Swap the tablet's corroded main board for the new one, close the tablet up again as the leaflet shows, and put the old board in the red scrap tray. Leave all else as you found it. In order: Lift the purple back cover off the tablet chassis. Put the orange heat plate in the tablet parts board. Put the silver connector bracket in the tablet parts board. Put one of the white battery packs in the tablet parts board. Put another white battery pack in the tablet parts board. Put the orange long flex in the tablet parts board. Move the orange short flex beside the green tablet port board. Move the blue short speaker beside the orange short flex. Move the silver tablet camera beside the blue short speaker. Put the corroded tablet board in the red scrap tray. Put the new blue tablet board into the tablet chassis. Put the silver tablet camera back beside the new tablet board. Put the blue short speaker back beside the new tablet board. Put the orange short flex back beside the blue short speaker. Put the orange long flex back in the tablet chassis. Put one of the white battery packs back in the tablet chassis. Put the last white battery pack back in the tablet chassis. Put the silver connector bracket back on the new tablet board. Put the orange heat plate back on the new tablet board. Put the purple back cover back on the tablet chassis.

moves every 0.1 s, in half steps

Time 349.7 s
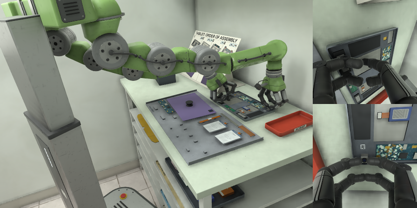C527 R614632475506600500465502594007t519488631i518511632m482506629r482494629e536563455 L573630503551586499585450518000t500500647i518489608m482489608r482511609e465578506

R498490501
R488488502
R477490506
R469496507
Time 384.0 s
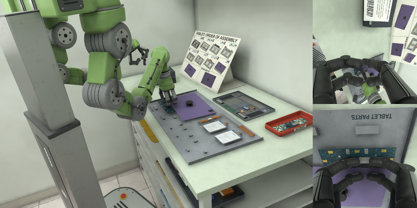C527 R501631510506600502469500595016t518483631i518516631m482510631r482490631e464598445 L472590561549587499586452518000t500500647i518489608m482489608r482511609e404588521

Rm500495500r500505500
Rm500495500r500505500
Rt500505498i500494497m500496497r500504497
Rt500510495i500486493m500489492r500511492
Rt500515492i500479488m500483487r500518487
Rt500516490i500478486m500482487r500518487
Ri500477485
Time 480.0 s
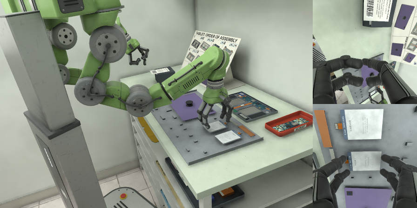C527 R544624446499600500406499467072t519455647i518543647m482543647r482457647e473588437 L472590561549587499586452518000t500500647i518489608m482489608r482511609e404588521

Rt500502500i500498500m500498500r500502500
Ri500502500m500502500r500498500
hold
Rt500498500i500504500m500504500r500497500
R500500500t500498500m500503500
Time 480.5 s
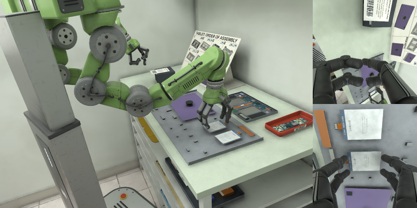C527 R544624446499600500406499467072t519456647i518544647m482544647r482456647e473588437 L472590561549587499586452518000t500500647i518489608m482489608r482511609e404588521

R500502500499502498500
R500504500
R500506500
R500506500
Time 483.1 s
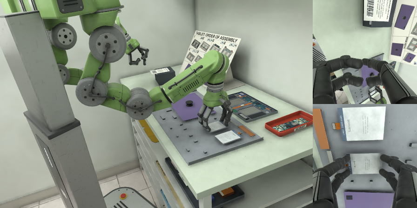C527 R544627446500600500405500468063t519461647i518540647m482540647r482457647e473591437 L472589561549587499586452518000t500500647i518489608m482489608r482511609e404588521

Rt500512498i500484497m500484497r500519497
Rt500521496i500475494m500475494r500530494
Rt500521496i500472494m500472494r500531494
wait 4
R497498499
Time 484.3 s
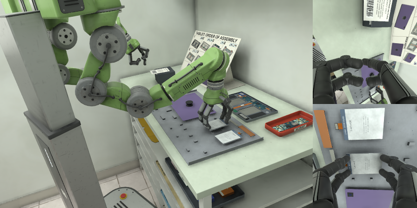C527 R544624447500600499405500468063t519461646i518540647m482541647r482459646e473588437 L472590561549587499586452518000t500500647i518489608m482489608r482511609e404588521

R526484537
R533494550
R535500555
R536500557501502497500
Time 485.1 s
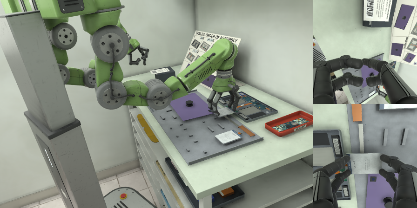C527 R559623468500600499405500468063t519461646i518541647m482541647r482459646e491587445 L472589561549587499586452518000t500500647i518489608m482489608r482511609e404588521

R536500557
R537500557
R539500556
R537498557
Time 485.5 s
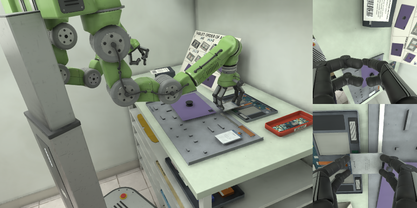C527 R567623480500600499405499468063t519461646i518541647m482541647r482459646e500585452 L472590561549587499586452518000t500500647i518489608m482489608r482511609e404588521

R537498555
R535498555
R534498554
R534498552
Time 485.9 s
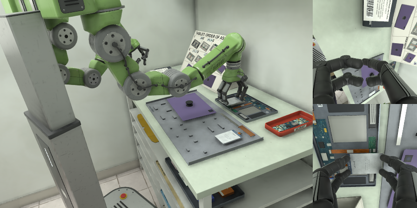C527 R575624491500600499405499468063t519461646i518541647m482541647r482459646e509583459 L472590561549587499586452518000t500500647i518489608m482489608r482511609e404588521

R531498546
R521508535
R512518521
R503520508
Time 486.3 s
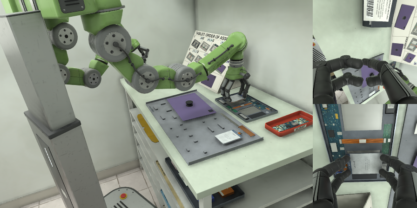C527 R580626499500600499405499468063t519461646i518541647m482541647r482459646e514580464 L472590561549587499586452518000t500500647i518489608m482489608r482511609e404588521

R500512500
R497506497
hold
R497498499500502500500
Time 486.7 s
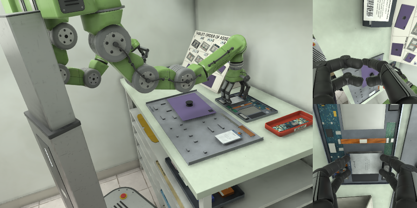C527 R580628499500600500405500468063t519461646i518541647m482541647r482459646e514581464 L472589561549587499586452518000t500500647i518489608m482489608r482511609e404588521

hold
hold
hold
R497500497
hold
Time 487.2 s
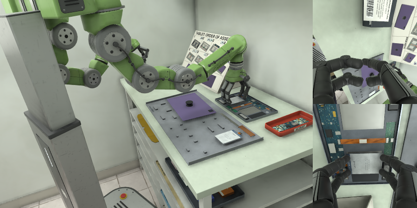C527 R580628499500600499405500469063t519461646i518541647m482541647r482459646e514581464 L472590561549587499586452518000t500500647i518489608m482489608r482511609e404588521

R499500496
R499500498500498500500
R499500498
R497500497
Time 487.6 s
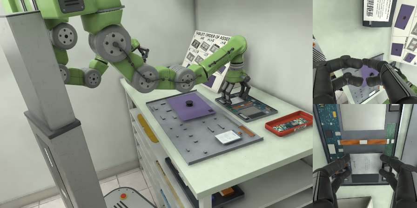C527 R580628498500600499405500468063t519461646i518541647m482541647r482459646e514581464 L472590561549587499586452518000t500500647i518489608m482489608r482511609e404588521

R497500497502500499500
hold
R499498498
hold
hold
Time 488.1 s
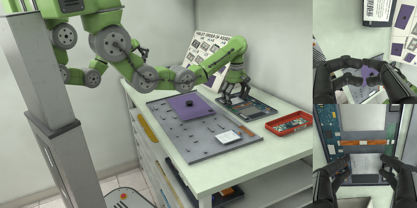C527 R580629498500600500405500468063t519461646i518541647m482541647r482459646e514582463 L472590561549587499586452518000t500500647i518489608m482489608r482511609e404588521

hold
R497498499
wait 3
R498500501
hold
R497500499
hold
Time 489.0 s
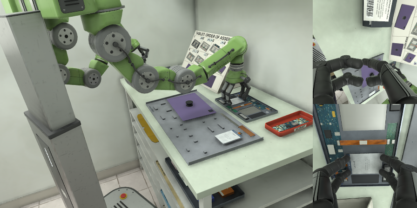C527 R580629498500600500405500468063t519461646i518541647m482541647r482459647e514582463 L472590561549587499586452518000t500500647i518489608m482489608r482511609e404588521

R497498499
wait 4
R497498499
R497500499
hold
hold
R497502499
hold
hold
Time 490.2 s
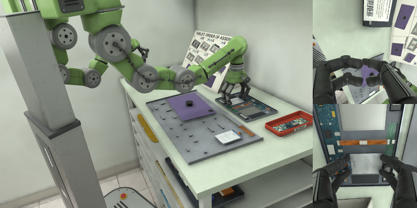C527 R580629498500600500405500468063t519461646i518540647m482541647r482459647e514582464 L472589561549587499586452518000t500500647i518489608m482489608r482511609e404588521

hold
R496504499
hold
hold
R496506499
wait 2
Rt500518497i500474495m500474495r500527495
R497504499t500509499i500485498m500485498r500516498
Rt500499500i500498500m500498500r500503500
R496502499t500496500i500502500m500502500r500498500
R496500501t500495500i500503500m500503500
R498498501
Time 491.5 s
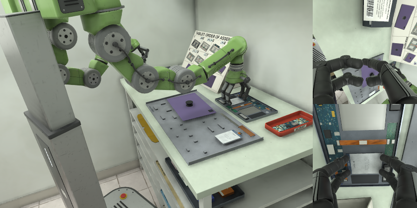C527 R580629498500600500405500468066t519458646i518541647m482541647r482458647e514582464 L472590561549587499586452518000t500500647i518489608m482489608r482511609e404588521

Ri500504500m500503500
R497494499t500500501m500502500
R497490499t500501500i500501500m500501500
R497488499m500499500
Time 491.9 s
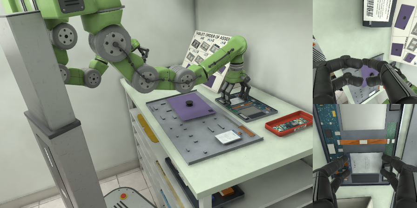C527 R580628499500600500405500468071t519457647i518544647m482544647r482457647e514582464 L472590561549587499586452518000t500500647i518489608m482489608r482511609e404588521

R497490499i500499500m500499500
hold
R497498499
Rt500499500
R497498499t500497500i500502500m500502500r500497500e505506502
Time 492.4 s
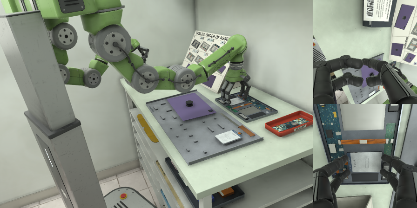C527 R580628499500600500405500468070t519457647i518544647m482543647r482457647e514581464 L472590561549587499586452518000t500500647i518489608m482489608r482511609e404588521

R497490497
R495484491r500498500
R492478477
R483480459m500501500
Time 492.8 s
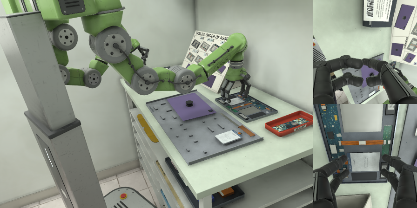C527 R580625497501600500405501468074t519455647i518545647m482545647r482455647e513582463 L472590561549587499586452518000t500500647i518489608m482489608r482511609e404588521

R474486439
R467492425e466504459
R465496415499498503500
R466494412
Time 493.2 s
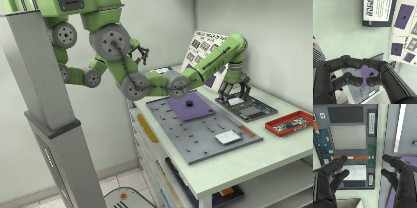C527 R574623482501600501405501468074t519455647i518545647m482545647r482455647e506584454 L472589561549587499586452518000t500500647i518489608m482489608r482511609e404588521

R464500413
R463496415
R463498415
R465500415497500503500
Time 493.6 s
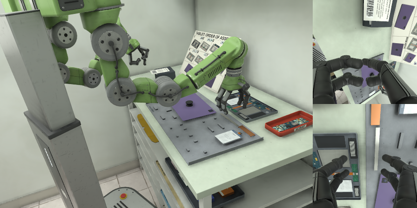C527 R567622465500600501405501468074t519455647i518545647m482545647r482455647e497586445 L472590561549587499586452518000t500500647i518489608m482489608r482511609e404588521

R464500417
R464498417
R465498415
R467500414499498503500
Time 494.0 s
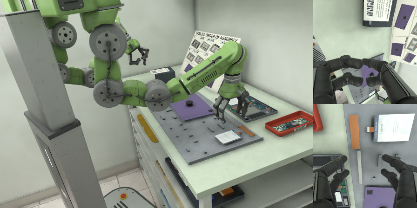C527 R560622448500600500405500468074t519455647i518545647m482545647r482455647e489585439 L472590561549587499586452518000t500500647i518489608m482489608r482511609e404588521

R468500416
R469500420
R471508432
R477514449
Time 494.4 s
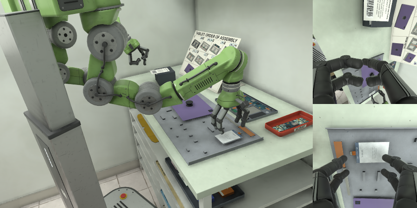C527 R554623432499600500406499467074t519455647i518545647m482545647r482455647e482585434 L472589561549587499586452518000t500500647i518489608m482489608r482511609e404588521

R486516467
R493514481
R495510493
hold
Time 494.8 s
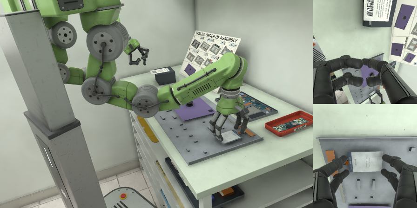C527 R552626427499600500406499467074t519455647i518545647m482545647r482455647e480587433 L472590561549587499586452518000t500500647i518489608m482489608r482511609e404588521

hold
hold
R497498499
R497500499499500498500
hold
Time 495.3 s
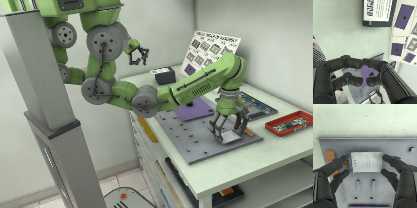C527 R552626427499600499406499467074t519455647i518545647m482545647r482455647e480587433 L472590561549587499586452518000t500500647i518489608m482489608r482511609e404588521

R497502497
R497504499
R497504499
R498502501
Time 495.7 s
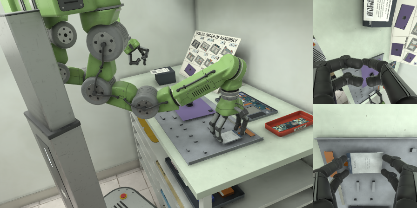C527 R552627427499600499406499467074t519455647i518545647m482545647r482455647e480588433 L472590561549587499586452518000t500500647i518489608m482489608r482511609e404588521

R498502501
hold
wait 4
Rt500506500i500494500m500495500r500506500
Rt500511500i500489500m500489500r500511500
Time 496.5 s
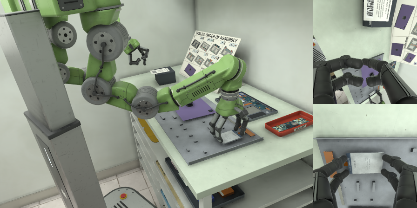C527 R552627427499600499406499467073t519456647i518545647m482545647r482455647e480588433 L472590561549587499586452518000t500500647i518489608m482489608r482511609e404588521

Rt500512500i500488500m500488500r500512500
R499500498t500507500i500499500m500497500r500507500
Rt500505499i500489499m500489499r500510499
Rt500513497i500478496m500478496r500521496
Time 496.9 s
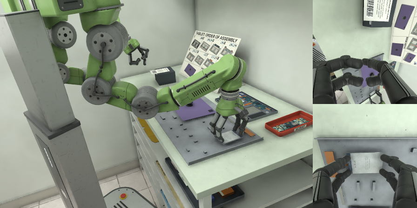C527 R552627427499600499406499467063t519462647i518541647m482542647r482460647e480588433 L472590561549587499586452518000t500500647i518489608m482489608r482511609e404588521

Rt500518496i500470493m500470493r500529493
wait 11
R497496499
R497490499
R501478502
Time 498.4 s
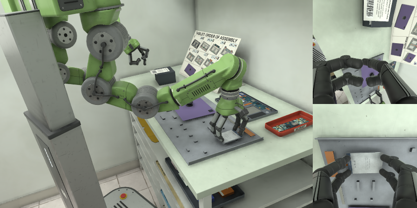C527 R552626427499600499406499467063t519462647i518541647m482541647r482460647e480588433 L472590561549587499586452518000t500500647i518489608m482489608r482511609e404588521

R505472507
R514476521
R526486535
R533494545
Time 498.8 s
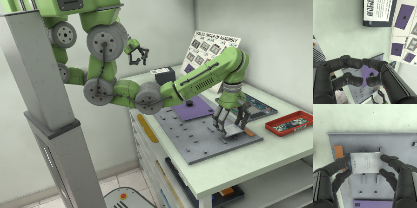C527 R556622432499600499406499467063t519462647i518541647m482541647r482460647e483585434 L472589561549587499586452518000t500500647i518489608m482489608r482511609e404588521

R535500549501502497500
R535500551
R535498551
R535498551
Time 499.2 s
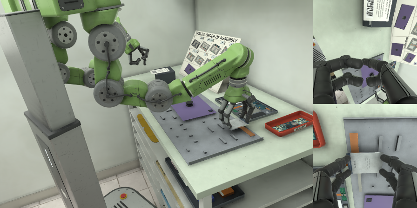C527 R564623443500600499405499468063t519462647i518541647m482541647r482460647e491585437 L472589561549587499586452518000t500500647i518489608m482489608r482511609e404588521

R535498551
R537500550
R537500550
R537500550502502499500
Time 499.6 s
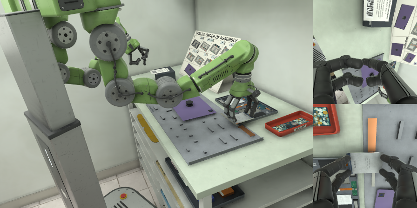C527 R572623453499600499405499468063t519462647i518541647m482541647r482460647e499584441 L472590561549587499586452518000t500500647i518489608m482489608r482511609e404588521

R537498548
R537494548
R537492548
R537494550
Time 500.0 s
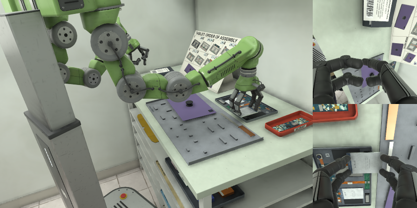C527 R580623463499600500405499469063t519462647i518541647m482541647r482460647e508582446 L472589561549587499586452518000t500500647i518489608m482489608r482511609e404588521

R535498551
R533496550
R529498545
R520508531t500492503i500510504m500510504r500490504
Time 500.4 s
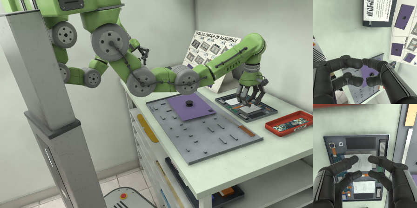C527 R587623473499600500405499468018t518480643i518514641m482514641r482487641e516578452 L472590561549587499586452518000t500500647i518489608m482489608r482511609e404588521

R495498498500500500500i500516506r500484506
hold
R492490490
Rm500502500
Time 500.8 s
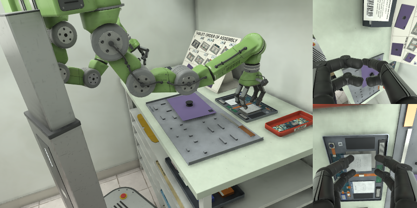C527 R587622472499600500405499468044t519470647i518530647m482530647r482470647e516578451 L472589561549587499586452518000t500500647i518489608m482489608r482511609e404588521

hold
Ri500501500m500501500r500499500
R500498500t500494500i500507500m500506500r500493500
R501498502t500488500i500512500m500512500r500488500
